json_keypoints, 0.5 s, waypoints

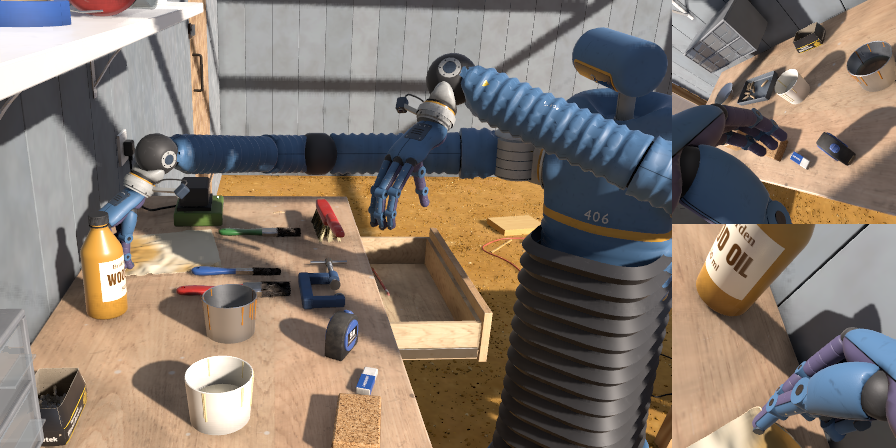R 949 -675 188, 0 0 -100, 100 -10 0, 0, tips 16 30 144, 15 42 142, 6 36 76, -9 35 58. L 741 -139 385, 0 0 -100, -100 0 0, 116, tips 15 27 139, 23 -111 142, 6 -111 142, -10 -112 137. Camera 1622 431 742, -73 -59 -35, -64 77 3
{"right": {"points": [949.2, -675.0, 307.7, 939.1, -674.3, 187.7, 959.0, -676.3, 187.7], "thumb": [16.1, 29.9, 144.3], "index": [15.4, 42.1, 141.7], "middle": [6.2, 36.4, 75.8], "ring": [-8.9, 35.2, 58.0]}, "left": {"points": [741.8, -139.5, 505.4, 673.4, -139.3, 385.6, 809.6, -139.2, 385.2], "thumb": [15.2, 26.8, 138.8], "index": [23.0, -110.9, 142.2], "middle": [6.0, -110.9, 142.1], "ring": [-10.5, -111.6, 137.4]}}

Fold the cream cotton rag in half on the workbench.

{"right": {"points": [869.1, -623.6, 339.9, 876.6, -626.5, 219.8, 895.3, -632.8, 222.7], "thumb": [17.3, 62.6, 139.4], "index": [21.4, 16.8, 125.5], "middle": [7.1, 36.3, 72.1], "ring": [-8.9, 35.5, 58.0]}, "left": {"points": [740.8, -138.9, 505.9, 672.4, -138.7, 386.1, 808.6, -138.6, 385.8]}}
